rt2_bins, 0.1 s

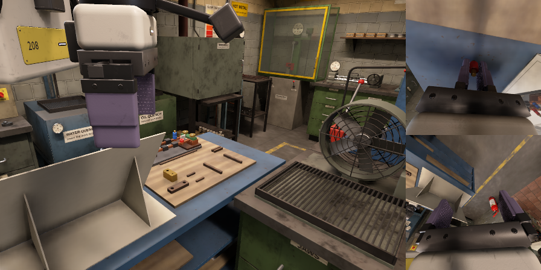R 347 -357 428, 0 0 -100, 0 -100 0, 94. L 137 190 27, 0 0 -100, 66 -75 0, 17. Base. Camera 411 -615 510, 5 93 -37, 100 -5 3

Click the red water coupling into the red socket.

0 128 128 128 128 128 128 0 128 129 130 128 128 128 255 128 128 128
